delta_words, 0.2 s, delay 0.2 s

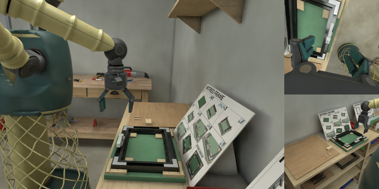R -96 243 701, 1 100 0, -100 1 4, 99. Camera 1294, 1 25 97, 100 -3 0

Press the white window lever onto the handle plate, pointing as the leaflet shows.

R left 4 up 21 tipleft 1 open 1
